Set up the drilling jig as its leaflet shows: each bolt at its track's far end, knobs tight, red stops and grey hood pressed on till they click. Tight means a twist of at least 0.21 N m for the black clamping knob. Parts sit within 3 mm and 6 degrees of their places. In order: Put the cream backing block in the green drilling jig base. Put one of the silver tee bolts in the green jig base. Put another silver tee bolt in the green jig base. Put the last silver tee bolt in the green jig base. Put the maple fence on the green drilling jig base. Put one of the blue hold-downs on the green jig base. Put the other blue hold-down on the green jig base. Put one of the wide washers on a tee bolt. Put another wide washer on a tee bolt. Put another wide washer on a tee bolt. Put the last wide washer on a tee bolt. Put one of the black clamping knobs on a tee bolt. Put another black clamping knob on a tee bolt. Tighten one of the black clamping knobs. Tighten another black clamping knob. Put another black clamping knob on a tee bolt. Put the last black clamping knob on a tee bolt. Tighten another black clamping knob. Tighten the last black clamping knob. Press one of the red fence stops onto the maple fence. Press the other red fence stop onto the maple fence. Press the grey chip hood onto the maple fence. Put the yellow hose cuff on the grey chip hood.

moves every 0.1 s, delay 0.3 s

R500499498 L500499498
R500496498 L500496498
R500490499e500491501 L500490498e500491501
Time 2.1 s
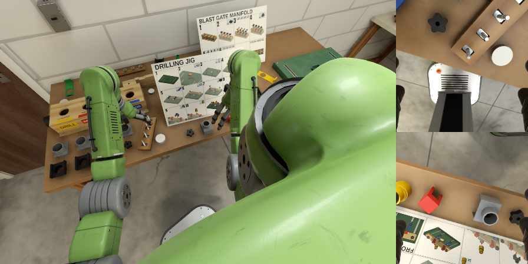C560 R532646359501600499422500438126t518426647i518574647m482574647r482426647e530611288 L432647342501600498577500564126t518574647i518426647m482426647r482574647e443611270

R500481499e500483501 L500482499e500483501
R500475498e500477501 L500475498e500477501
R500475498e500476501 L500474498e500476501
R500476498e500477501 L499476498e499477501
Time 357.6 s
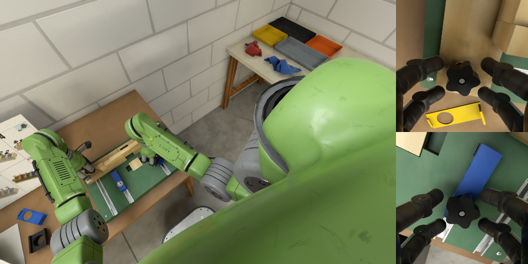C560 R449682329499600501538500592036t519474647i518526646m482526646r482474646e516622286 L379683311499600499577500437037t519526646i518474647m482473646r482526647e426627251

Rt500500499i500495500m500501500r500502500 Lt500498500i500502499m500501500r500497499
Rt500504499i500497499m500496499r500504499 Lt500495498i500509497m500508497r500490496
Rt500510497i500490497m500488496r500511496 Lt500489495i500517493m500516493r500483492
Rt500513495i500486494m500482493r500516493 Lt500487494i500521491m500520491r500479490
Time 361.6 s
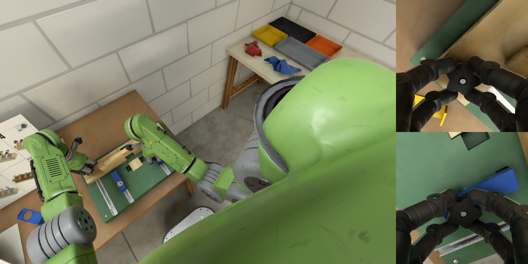C560 R449682328499600500477500597009t519489646i518514646m482514646r482488645e513639288 L379683312500600498600500494010t520513645i518487646m482488645r482510645e425611251

Rt499508497i500487495m500489496r500511496 Lt499490495i500516492m500514494r500485493
Rt500502499i500497499m500497499r500503499 Lt499497498i500508496m500505497r500494497
Rt500499500i500501500m500501500r500499500 Lt499507501i500494500m500493501r500508501
Rt500499500i500501500m500501500r500499500 Lt499513501i500487501m500486502r500516502
Rt500499500i500502500m500502500r500499500 Lt499513501i500486501m500485502r500517502
Rt500498500i500503500m500503500r500498500 Lt498511501i500491501m500490501r500515501
Rt500492500i500508500m500508500r500493500 Lm500496500
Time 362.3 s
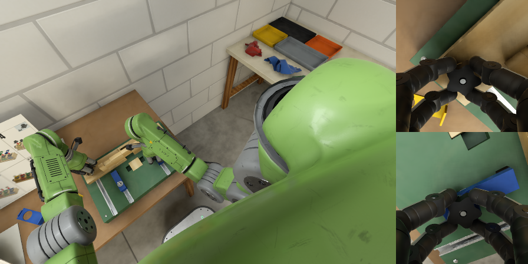C560 R449682328499600500477500597012t519487647i518515646m482515646r482486646e513639288 L379683313500600498600500495016t520516646i518484645m482485645r482513645e425611251

Rt499486499i500515500m500515500r500486500 Lt499500500r500501500
R500499500t499489499i500516500m500516500r500490500 Lt500498500r500498500
Rt500495500 Lr500497500
Ri500501500m500501500 L501497499
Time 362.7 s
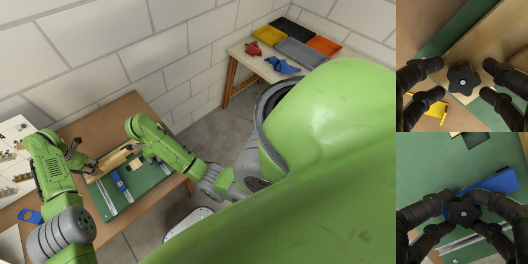C560 R449682328499600500477500597021t519481647i518519646m482518646r482482646e513639288 L379683313500600499600500495040t518529647i518473647m482473646r482530647e425611251

Ri500496501m500496501r500500501 L502490499
Rr500500501 L502485498
L502485498
R501499499500493500500 L501490499499493500500
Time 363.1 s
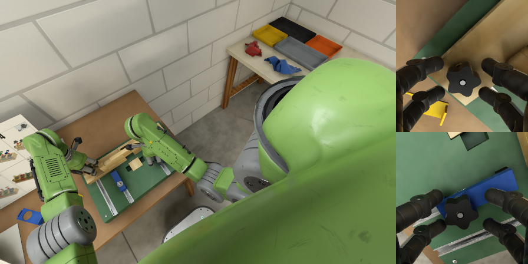C560 R449682328499600500477500597041t519474646i518530646m482530646r482474646e513639288 L379682312500600498600500495038t518527647i518473647m482473646r482527647e426610251

R501499500500473500500 L500494500499473500500
R501500500500454500500 L501498500500454500500
R501500500500446500500 L501499499500446500500
R501500499500445500500 L501499498500444500500
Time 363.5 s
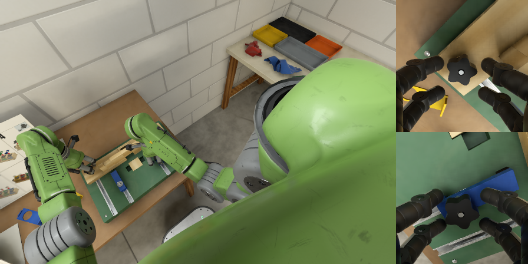C560 R448682328499600500473500596037t519474646i518527647m482527647r482474647e513639288 L379677312499600498600501498038t518527647i518473647m482473646r482527647e426609251

R500499499500445501500 L501498499500444500500
R500499499500445500500e500492500 L501499499500445500500
R501500499500445500500 L501499499500445500500
R501500499500445500500 L501499499500444501500
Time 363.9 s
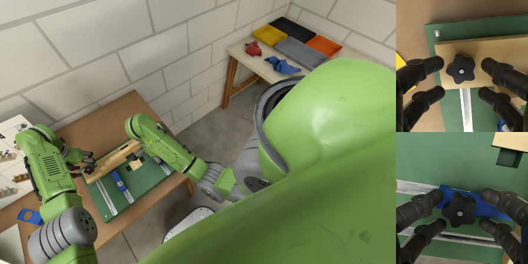C560 R450682327500600499411500546037t519474646i518527647m482527647r482474647e514637288 L379677313501600498568500573038t518527647i518473647m482473646r482527647e426613251

R501499500500445500500 L501499499500444500500
R501499499500445500500 L501499500500444500500e499503501
R501499499500445500500 L500500499500444500500
R501499499500445500500 L501500499500445500500
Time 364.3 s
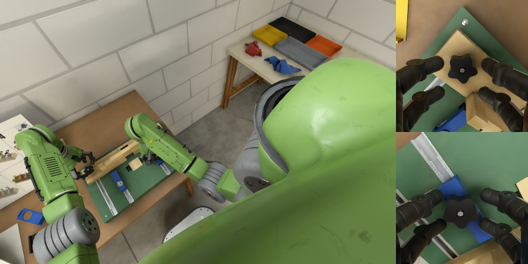C560 R451683327500600499406500467037t519474646i518527647m482527647r482474647e514634288 L378677313502600500494500600038t518527647i518473647m482473646r482527647e426616251

R501499499500445500500 L501500499500445500500
R501499499500445500500 L501499499500444500500
R501499499500444500500 L501499499500444500500
R501500499500444500500 L500499500500444500500
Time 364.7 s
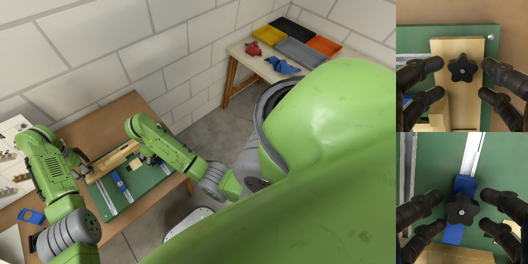C560 R452682328501600499449500414037t519474646i518527647m482527647r482474647e514633287 L377677312502600501430500572038t518527647i518473647m482473646r482527647e426617251

R501500500500445501500 L501499500500445500500
R501500500500445501500 L501499500500445500500
R501500500500445500500 L501500499500444500500
R501499499500445500500 L500500499500444500500
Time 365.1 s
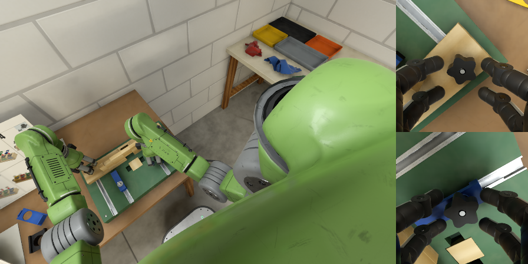C560 R452682330502600500538499407037t519474646i518527647m482527647r482474647e515630287 L377677311500600502401500488038t518527647i518473647m482473646r482527647e426620251

R501499499500445500500 L500499500500444500500
R501499499500445500500 L501499500500445500500
R501499499500445501500 L501499499500445500500
R501499499500445501500 L501499499500444500500
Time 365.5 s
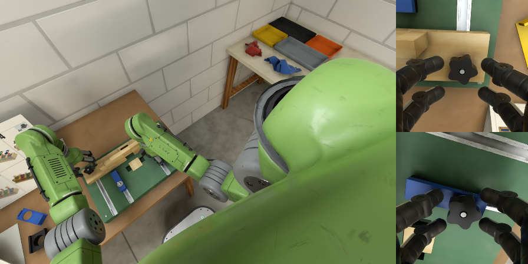C560 R451683331501600500593499463037t519474646i518527647m482527647r482474647e515628287 L378677311498600502441500419038t518527647i518473647m482473646r482527647e425623251

R501499500500445500500 L501499499500444500500
R501500500501445500500 L501499499500445500500
R500500499500445501500 L501499499500444500500
R500499499500452500500 L501502499500451500500
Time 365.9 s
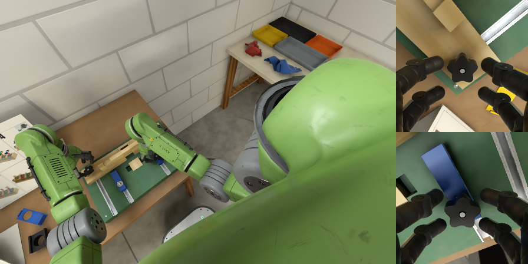C560 R450682331500600501591500542037t519474646i518527647m482527647r482474647e515625287 L379677311498600500518500402038t518527647i518473647m482473646r482527647e425625252

R502500499500471500500 L501512500501471500500
R502500499 L501519499
L501514498
hold
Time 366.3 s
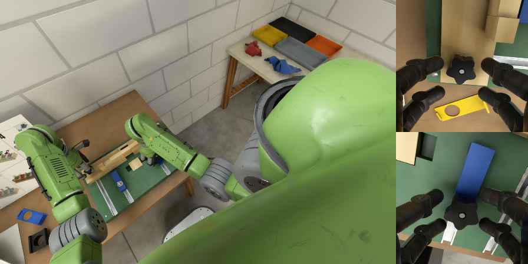C560 R449682329499600501540500592037t519474646i518527647m482527647r482474647e515623287 L379678312499600498579500439038t518527647i518473647m482473646r482527647e425627252

R501499499 L501500500
hold
hold
Rt500504500i500495500m500496500r500505500 Lt501495500i500504500m500503500r500496500
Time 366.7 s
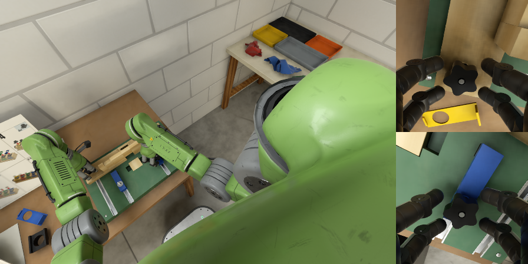C560 R449682329499600501537500593037t519474646i518527647m482527647r482474647e516623286 L380683312499600499581500442038t518527647i518473647m482473646r482527647e425628251

Rt500509500i500490500m500490500r500510500 Lt501490500i500510500m500509500r500490500
Rt500512500i500487500m500487500r500513500 Lt500487500i500512500m500511500r500488500
Rt500503500i500497499m500497499r500503499 Lt500494500i500511500m500512500r500489500
Rt500505498i500491497m500492497r500509497 Lt500495500i500506500m500505500r500494500
Rt500509496i500485494m500486494r500515494 Lt500496498i500504498m500504498r500496498
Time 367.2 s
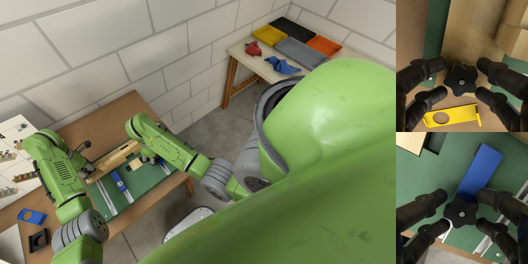C560 R449682329499600501537500593024t519480647i518521647m482521647r482480647e516623286 L380683312499600499581500442025t519520647i518479647m482478646r482521647e425628251

Rt500513495i500480492m500480492r500520492 Lt500490496i500510495m500511495r500488495
Ri500483493m500484494r500517493 Lt500487494i500516492m500517492r500483492
R501499499500507500500t499504498i500490495m500490496r500512495 L501499499500507500500t500491496i500512495m500513495r500488495
R500498499500527500500i500490496 L500499499500527500500t500491497i500513495r500488495
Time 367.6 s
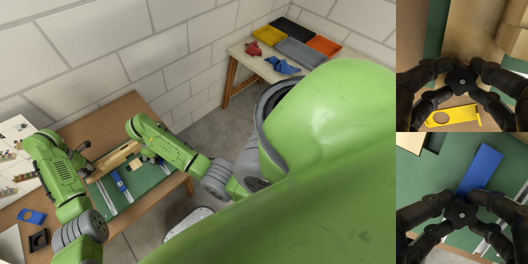C560 R449683329499600501537500593011t519487645i518514646m482514645r482486646e516623286 L380683312499600499581500442013t519514647i518485647m482483647r482515647e425628251

R500498499500545500500 L500498499500546501500
R500498500500554500500t499506498i500489496m500489496r500514495 L500498499500554501500i500514495m500513496r500487495
R501498500500555500500t499507497i500487494m500487494r500516493 L500498500500555500500t499489495i500516493m500515494r500485493
R501498500501555500500t499508496i500485493m500485493r500518492 L500499500500556500500t499488495i500518492m500517493r500483493
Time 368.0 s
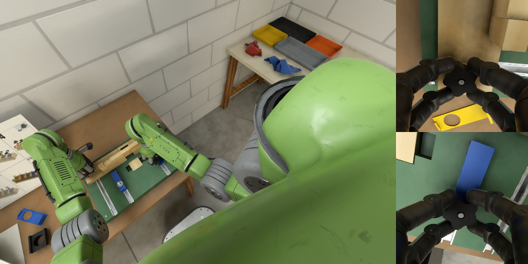C560 R449683330500600501560500580009t519487645i518512645m482513645r482486646e516624286 L379683311499600499563500423010t519512646i518486646m482485645r482513646e425627251

R500499500501556500500i500484493e499503501 L501499500500556500500i500518492r500482492e500492501
R500499500500556500500 L501499500500556500500
R500498500500555500500 L501499500500556500500
R500498500500555500500 L500498500500556500500
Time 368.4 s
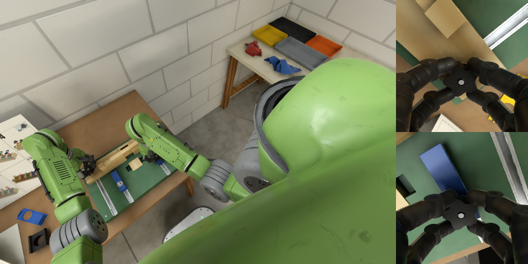C560 R451683331500600501599500513008t519488644i518512645m482513645r482486646e515626287 L378683311498600500488500401009t519512646i518487646m482486646r482513646e425626251

R500498500501556500500 L500498500501556500500
R500498500501556500500 L501498500501555500500
R500498499500555500500 L501498500501555501500
R500498500500555500500 L501498500501556501500
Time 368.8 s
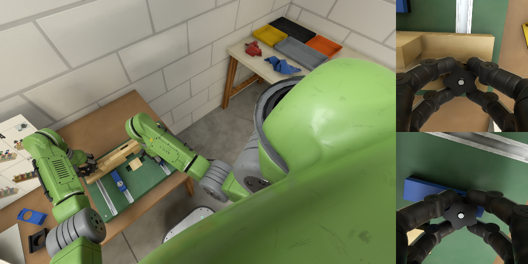C560 R452683330501600500577499437008t519488644i518512645m482513645r482486646e515628287 L377683311500600501419500441009t519512646i518487646m482486646r482513646e425623251

R500498500500555500500 L501498500500556500500
R500498500501555500500 L501498500500556500500
R501498500501555500500 L501498500500556500500
R501498500500556500500 L501499499501556500500
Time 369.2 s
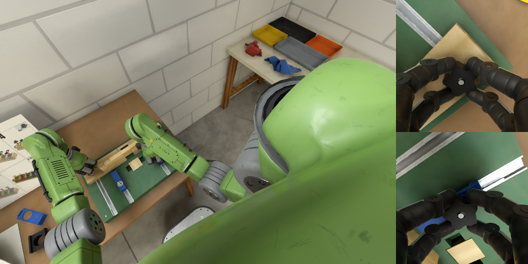C560 R453683329502600499507499400008t519488644i518512645m482513645r482486646e515631287 L377683312501600502402500518009t519512646i518487646m482486646r482513646e426622251

R501498500500556501500 L501499499501555500500
R501498500501555500500 L501498499500555500500
R501498500500555500500 L501498499500556500500
R501498500500555500500 L501499499500556500500
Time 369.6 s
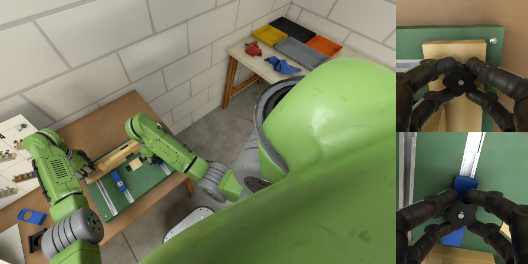C560 R452683327501600499433500426008t519488644i518512645m482513645r482486646e514633287 L377683313502600501446500584009t519512646i518487646m482486646r482513646e426620251

R502498500500555500500 L501498499501556500500
R501498499501556500500 L501498499501556500500
R501498499501556500500 L501498499500556500500e499490501
R501498499500555500500 L500498499500555501500
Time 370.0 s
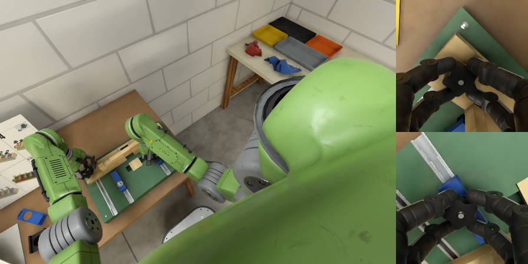C560 R451683327500600498400500507008t519488644i518512645m482513645r482486646e514636287 L378683313502600499534500594009t519512646i518487646m482486646r482513646e426617251

R502498500500555501500 L500498499500555500500
R501498500500556500500 L500498499500556500500
R501498499500549500500 L501498499500549500500
R501498499500529500500 L501498499500529500500
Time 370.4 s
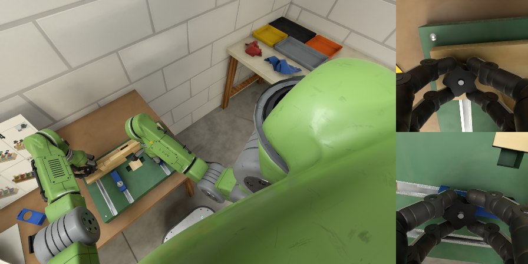C560 R449683327499600499429500570008t519488644i518512645m482513645r482486646e514637287 L379683313501600498587500549009t519512646i518487646m482486646r482513646e426615251

hold
Lt499491496i501513495m501513495r501487495
L500498499t499492497i501511496m501511496r501489496
hold
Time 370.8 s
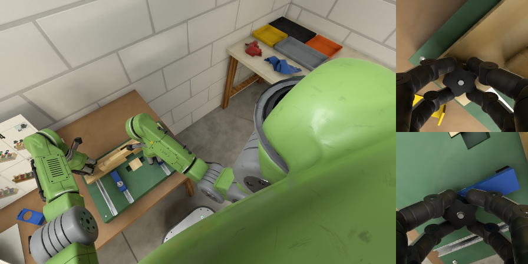C560 R449683328499600499478500598008t519488644i518512645m482512645r482486646e514639288 L380683312500600498600500495009t519512646i518487646m482486646r482513646e425613251

Li501512495m501512495
R501497499 Lt500490495i501515494m501514494r501486494
Lt500488495i501517493m501516493r501484493
Lt499488494i501517492m501517492r501483492
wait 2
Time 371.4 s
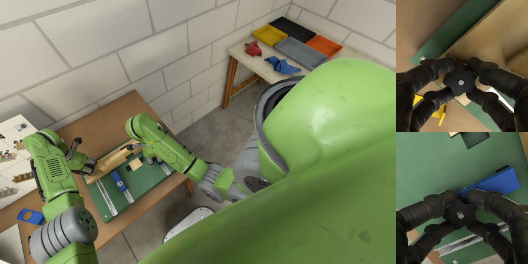C560 R449683328499600499477500597008t519488644i518512645m482512645r482486646e514639288 L379683312500600498600500496009t519512646i518487646m482486646r482513646e425613251

Rt499507497i500486493m500486494r500517493 Lt500492497i500511496m500511496r500489496
Rt499501499i500494497m500494497r500508496 Lt500498499i500503499m500503499r500497499
Rt499491502i500507501m500507501r500495500 Lt500501500i500499500m500499500r500501500
Rt500486502i500514501m500513502r500488501 Lt500501500i500499500m500499500r500501500
Rt499486502i500515501m500514502r500488501 Lt500501500i500498500m500498500r500501500
Rt499489501i500510501m500509501r500489501 Lt500502500i500498500m500497500r500502500
Ri500503500r500492500 Lt500508500i500492500m500492500r500507500
Rm500501500r500494500 Lt499512500i500487500m500486500r500512500
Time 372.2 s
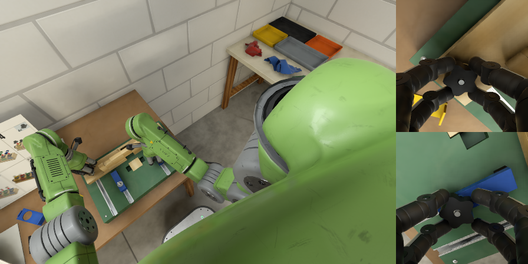C560 R449682328499600500477500597032t519476646i518523646m482523646r482477646e514639288 L379683312500600498600500496013t519514646i518485646m482484646r482515646e425613251

Rt500497500 Li500485500m500485500r500509500
Rt500505499i500493498m500492498r500509498 Lm500489500
Rt501500500i500500501m500499500r500501500 Li500498500m500499500
Rt500501500i500499500m500499500r500501500 Li500502500m500504500
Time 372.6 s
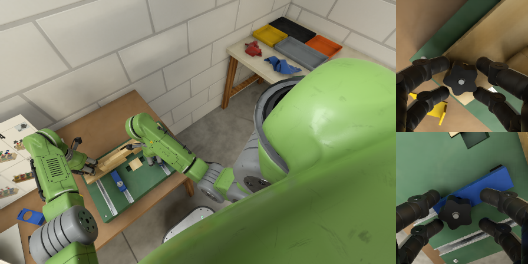C560 R449682328499600500477500597041t518469647i518526646m482527647r482469647e513639288 L379683313500600498600500496035t518525646i518474646m482473646r482525646e425613251

Rt500501501i500504501m500504501r500499501 L502497499i500503500
Ri500502500r500501500 L502490499i500502500
Rt500502500 L501484498
Rr500501500 L501484498
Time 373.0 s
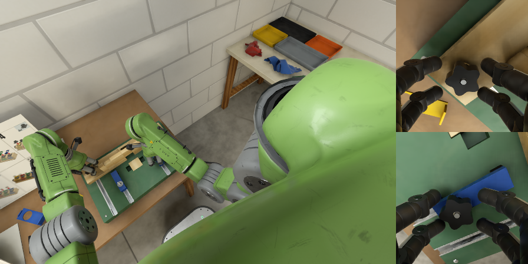C560 R449682328499600500477500597037t518471646i518524646m482524646r482472646e514639288 L379683312500600498600500496039t518527646i518472646m482472646r482526646e425613251

R500499499501493500500 L501489499500494500500
R500499500501473500500 L501494500500475500500
R501499500500454500500 L501498500500457500500
R501499500500446500500 L501500500500449500500
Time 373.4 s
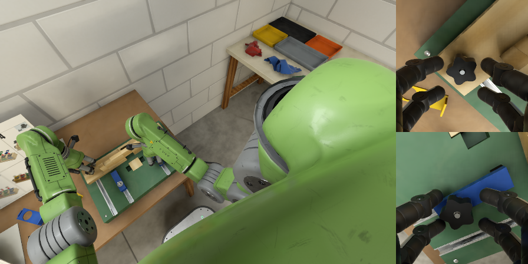C560 R449682328499600500476500597037t518473647i518526646m482526647r482473646e514639288 L379677312500600498600500497037t518527646i518473646m482473646r482526646e426611251

R501500499500444500500 L501499500500447501500
R501499499500444500500 L501499499500447500500
R501499498500444500500 L501499499500448500500
R500499499500444500500e500492500 L501499499500448500500
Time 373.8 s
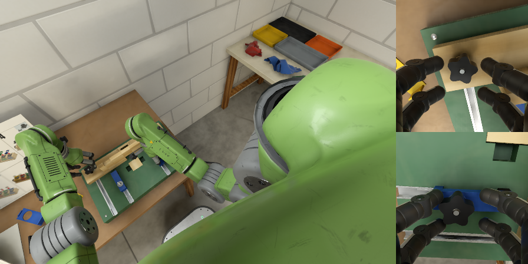C560 R450682327499600500416500554037t518473647i518526646m482526647r482473646e514637288 L379677313501600498578500563037t518527646i518473646m482473646r482526646e426613251

R500500499500444500500 L501499499500447500500
R501500499500445500500 L500499499500447500500
R501499499500445500500 L500499500500448500500
R501499500500444500500 L501500500500448501500
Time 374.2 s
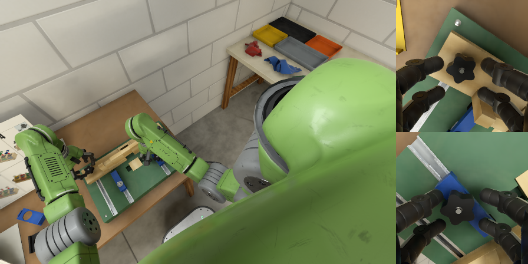C560 R451682327500600499403500476037t518473647i518526646m482526647r482473646e514635287 L378677313502600500512500599037t518527646i518473646m482473646r482526646e426616251

R501499500500444500500 L501500499500447500500
R501500499500444500500 L501499499500447500500
R500499499500444500500 L501499499500448500500
R500499499500444500500 L501499499500448500500
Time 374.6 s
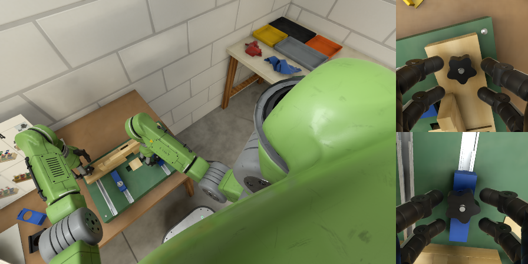C560 R452682328501600499451500413037t518473647i518526646m482526647r482473646e515633287 L377677313502600501440500580037t518527646i518473646m482473646r482526646e426619251

R501500499500444500500 L501499500500447500500
R501499500500444500500 L501500500500447500500
R501499500500445500500 L501500499500448500500
R501499500500444501500 L501499499500448500500
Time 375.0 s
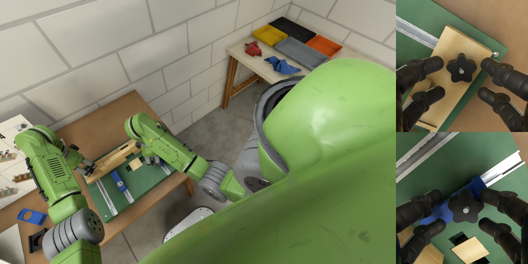C560 R452682329501600500531499405037t518473647i518526646m482526647r482473646e515630287 L377677312501600502401500515037t518527646i518473646m482473646r482526646e425621251

R501500499500444501500 L501499499500448500500
R501500499500444500500 L501499499500447500500
R501499499500444500500 L501499499500447500500
R501499499500445501500 L501499499500447500500
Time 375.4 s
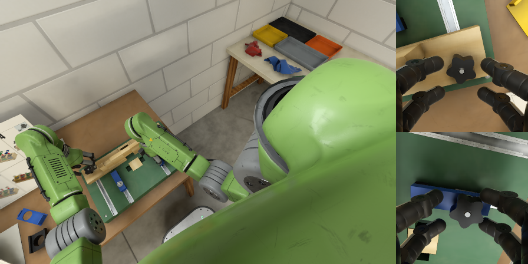C560 R451682331501600500585500448037t518473647i518527646m482526647r482473646e515629287 L377677311499600502413500451037t518527646i518473646m482473646r482526646e425623251

R501499500500445501500 L500499499500448500500
R500499500500444500500 L501499499500448500500
R501500500501444500500 L501499499500448500500
R501499499500444500500 L501499500500447500500
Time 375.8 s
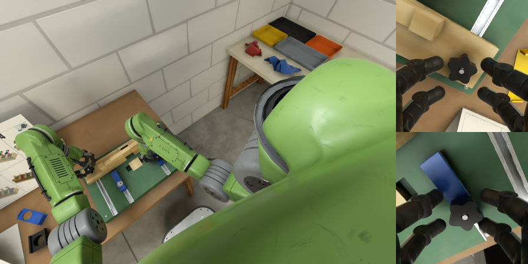C560 R450682331500600501596500526037t518473647i518527646m482526647r482473646e515626287 L378677311498600501473500404037t518527646i518473646m482473646r482526646e425625251

R501499499500451500500 L501499499501447500500
R501499499500471500500 L501500499500448500500
L501503499500454500500
L501512500500473500500
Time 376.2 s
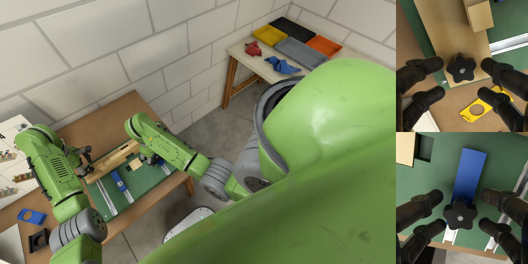C560 R449682330500600501540500591037t518473647i518527646m482526647r482473646e515623287 L379677311498600499555500417037t518527646i518473646m482473646r482526646e425627252

R501500499 L501518500
L501512500
R501499499 L501504499
hold
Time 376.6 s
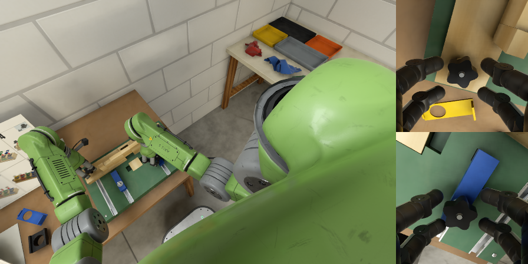C560 R449682329500600501532500595037t518473647i518527646m482526647r482473646e515622287 L380681312499600498585499448037t518527646i518473646m482473646r482526646e425628252

L501500499
hold
Rt500504500i500497500m500496500r500504500 Lt500497500i500503500m500503500r500497500
Rt500510500i500491500m500490500r500509500 Lt500491500i500509500m500508500r500491500
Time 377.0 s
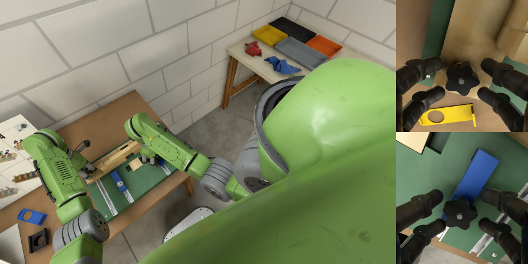C560 R449682329500600501532500595037t518473647i518527646m482526647r482473646e515623287 L380683312499600498585500447037t518527646i518473646m482473646r482526646e425629251

Rt500512500i500489500m500488500r500512500 Lt500489500i500511500m500511500r500489500
Rt500508500i500489500m500489500r500511500 Lt500489500i500512500m500511500r500489500
Rt500505500i500495500m500500499r500499500 Lt500498499i500503499m500503499r500496499
Rt500501500m500496499r500502499 Lt500496498i500507497m500507497r500491497
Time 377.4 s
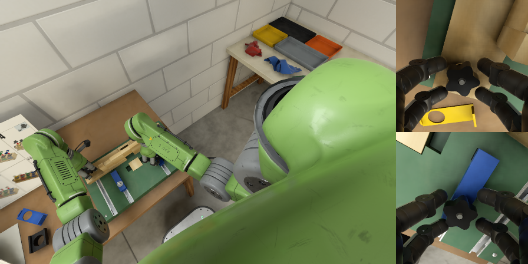C560 R449682329500600501532500595021t518482647i518520647m482520647r482480647e515622287 L380683312499600498585500447022t518519646i518480646m482480646r482519646e425628251

Rt500506497i500494497m500487495r500511495 Lt500493497i500512495m500512495r500487494
Rt500510495i500487494m500481493r500519493 Lt500493497i500512495r500487494
R501500499500507501500t500509496i500489495r500517494e500497500 L501498499500506501500t500493498i500512496m500512496r500487495
R501499499500527501500i500494498m500481493 L501498499500527501500
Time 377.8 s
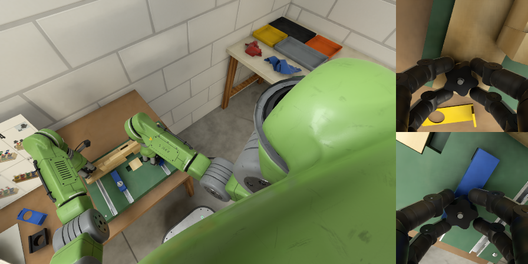C560 R449682329500600501532500595013t518485647i518514646m482520647r482480647e515622287 L380683312499600498585500447014t518515645i518484646m482483646r482516646e425628251

R502499499500546500500i500497499r500514495 L501499499500546500500
R501499499500554500500m500480492 L501499499500555500500t500492497i500512495m500511496r500488496
R500500499500556500500t500508497i500494498m500478491r500516494 L501499499500556500500t499491496i500514494m500513495r500486495
R500500499500556500500t499510496i500492497m500476490r500518493 L501499499500556500500t499489495i500516492m500515493r500485493
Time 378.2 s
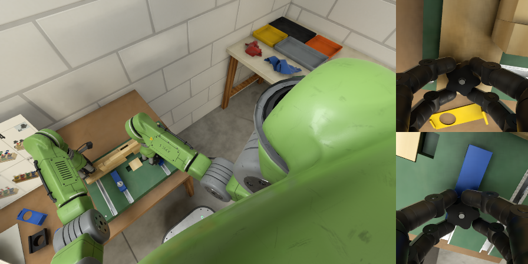C560 R449682330499600501564500577003t519488645i518507643m482519647r482484646e516623286 L379683311498600499561500421012t519514646i518486646m482487645r482513645e425628251

R501500499500556500500t499511495i500491496r500519492 L500499500500556500500r500485493
R501499499500556500500i500492496 L500499500500557500500i500516493e498492502
R500500500500556500500 L501499499500557500500
R500500500500556500500 L501499499500556500500
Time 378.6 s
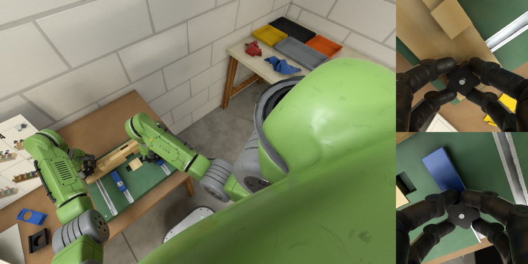C560 R450682331500600501599499517002t519488645i518506643m482519647r482485646e515625287 L379683311498600500494500400010t519513645i518486645m482487645r482512645e426628251

R500499500501556500500 L500499500500556500500
R500499499501556500500 L500499500500556500500
R500499499500556500500 L500499499500556500500
R501499500500556500500 L500499499500556500500
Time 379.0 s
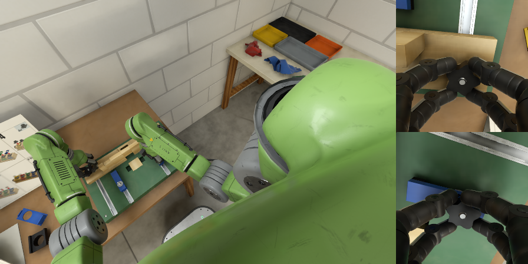C560 R452682330501600500573499432002t519489645i518506643m482518647r482486646e515629287 L377683311499600502417500445010t519513645i518487645m482487645r482511645e425625251

R500499500500556501500 L500499499500556500500
R500499500500555501500 L501498500500556500500
R500499500500556500500 L501498500501557500500
R500499500500556500500 L500498500501557500500
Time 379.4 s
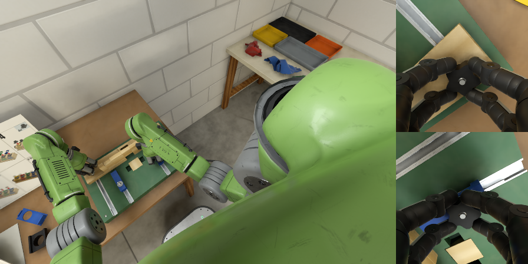C560 R453682329501600500500500400002t519489645i518506643m482518647r482486646e515631287 L377683312501600501403501523010t519513645i518487645m482487645r482511645e425623251

R499499500500556500500t500510496r500516493 L500498499500556500500
R500499500501556500500 L500498500500556500500
R500499500501556500500 L501498500501556500500
R500499500500556501500 L501498500501556500500
